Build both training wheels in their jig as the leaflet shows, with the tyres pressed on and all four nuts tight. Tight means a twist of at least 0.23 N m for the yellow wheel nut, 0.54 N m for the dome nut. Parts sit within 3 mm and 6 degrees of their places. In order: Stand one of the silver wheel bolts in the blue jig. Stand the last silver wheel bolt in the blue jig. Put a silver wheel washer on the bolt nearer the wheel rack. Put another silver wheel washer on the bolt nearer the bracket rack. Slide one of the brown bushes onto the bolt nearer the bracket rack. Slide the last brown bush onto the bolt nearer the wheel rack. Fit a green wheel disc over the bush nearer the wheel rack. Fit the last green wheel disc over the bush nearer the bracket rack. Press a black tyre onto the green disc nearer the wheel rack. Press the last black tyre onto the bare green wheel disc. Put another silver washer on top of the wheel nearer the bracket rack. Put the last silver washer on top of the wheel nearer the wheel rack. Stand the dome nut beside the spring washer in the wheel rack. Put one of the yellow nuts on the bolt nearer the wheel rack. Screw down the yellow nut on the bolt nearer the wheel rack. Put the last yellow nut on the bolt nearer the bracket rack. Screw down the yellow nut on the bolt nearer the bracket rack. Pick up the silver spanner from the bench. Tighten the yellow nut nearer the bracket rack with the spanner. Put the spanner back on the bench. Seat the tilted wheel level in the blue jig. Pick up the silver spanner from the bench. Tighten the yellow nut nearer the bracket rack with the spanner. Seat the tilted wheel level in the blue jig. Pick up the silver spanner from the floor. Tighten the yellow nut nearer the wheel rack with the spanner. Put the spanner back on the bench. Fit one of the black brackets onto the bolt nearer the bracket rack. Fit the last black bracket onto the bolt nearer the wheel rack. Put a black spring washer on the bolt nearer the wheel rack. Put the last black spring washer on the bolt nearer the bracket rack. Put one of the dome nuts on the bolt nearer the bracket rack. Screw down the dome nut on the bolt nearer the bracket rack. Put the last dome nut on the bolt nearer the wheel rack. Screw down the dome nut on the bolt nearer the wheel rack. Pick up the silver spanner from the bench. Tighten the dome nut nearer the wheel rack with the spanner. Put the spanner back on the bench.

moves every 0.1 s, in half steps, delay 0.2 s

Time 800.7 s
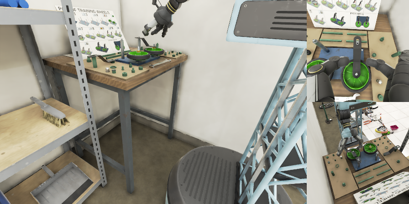C529 R497516495442570540556499583044t500465658i530622659m500532660r470624657e553358432

hold
R496490491500496500500
R488472477500488500500
R480456465500482500500e526470464
R477452461500480500500
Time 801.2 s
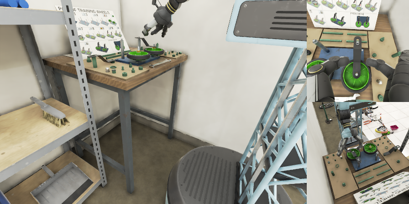C529 R496515494441570539554499584044t500465658i530622659m500532660r470624657e555357430

R473460460500476500500
R469476461500472500500
R463488462498466500500
R457494461498464500500
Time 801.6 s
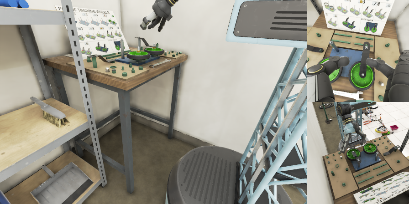C529 R491506485436570530541498591044t500465658i530622659m500532660r470624657e560352424

R459494459500464500500
R460492457500466502500
R462494458498466502500
R461494460498464502500
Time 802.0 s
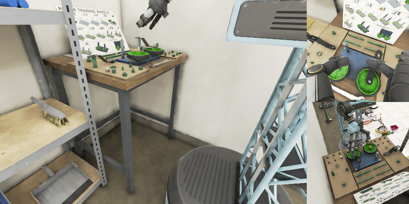C529 R483505477431571514518498598044t500465658i530622659m500532660r470624657e561352425

R461494460500464500500
R460492457500464500500
R459496459500466500500
R459506461498466500500
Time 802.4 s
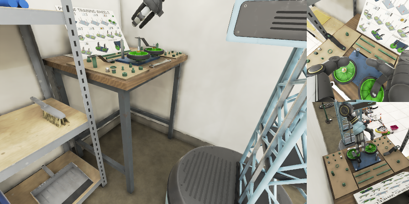C529 R475504468429571497494498600044t500465658i530622659m500532660r470624657e559354427

R455514460498464500500
R455516460498464500500
R455514460500466502500
R453514460500466502500
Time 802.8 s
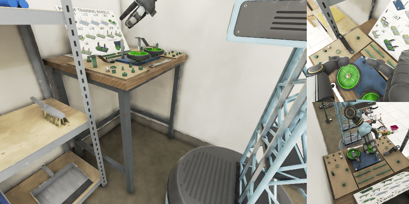C529 R466505459432571479469498595044t500465658i530622659m500532660r470624657e553358430

R453514462500466500500
R453514462500466500500
R455514460500466500500
R455514460500466500500
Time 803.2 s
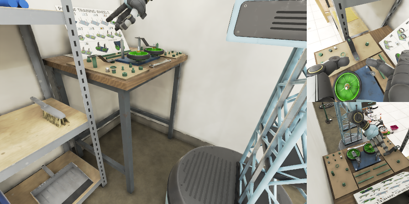C529 R457508451439571464447498585044t500465658i530622659m500532660r470624657e545363433

R453526460500466498500
R453544460503468496500e444544515
R455560460505470495500t500501500
R455564460507472495500
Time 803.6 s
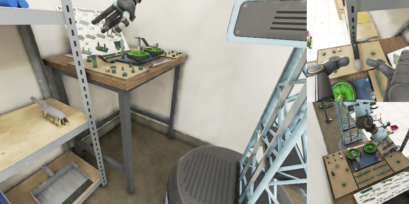C529 R448512442450571450428499570044t500465658i530622659m500532660r470624657e534370436

R464570466507478495500
R481582482505488497500e454556523
R496572497
R503540505
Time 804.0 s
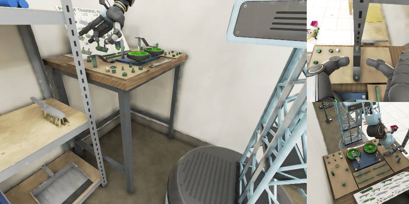C529 R440526435462575445417499556043t500466658i530622659m500532660r470624657e521381438

hold
hold
R500498500
hold
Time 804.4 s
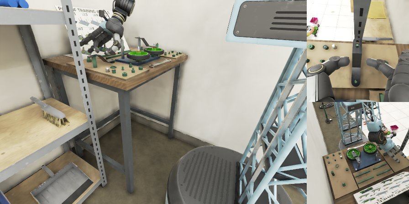C529 R440534435463575445417499555043t500466658i530622659m500532660r470624657e520385441

R500498500
hold
hold
R500510500
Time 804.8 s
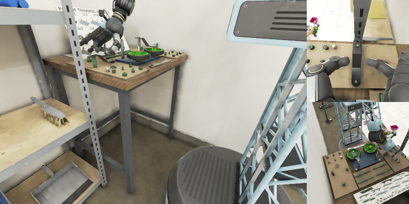C529 R440534435463575446417498555043t500466658i530622659m500532660r470624657e520385440

R500520502500500502500
R500526502498500502500
R502524502
R502524500
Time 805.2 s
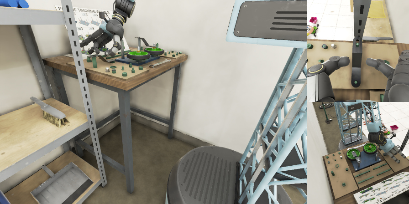C529 R440537436462575445417498555043t500466658i530622659m500532660r470624657e520387442

R500524500
R498516500
hold
hold
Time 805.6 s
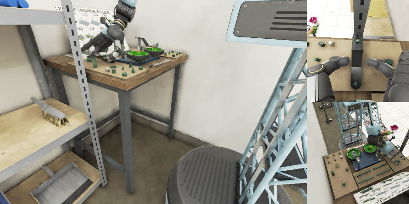C529 R440541436462574445417499555043t500466658i530622659m500532660r470624657e518391444

hold
hold
Rt500505500i500502498m500496500
Rt500506500m500495500
Rm500495500
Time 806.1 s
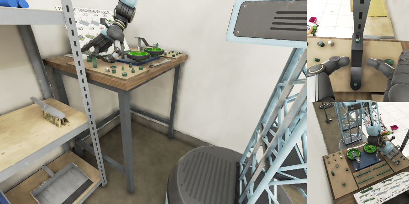C529 R440541435462574445417498555042t500467658i530622659m500532660r470624657e518391444

Rt500504500i500503497m500495500
Rt500503500m500495500
Rm500495500
Rt500497500m500495500
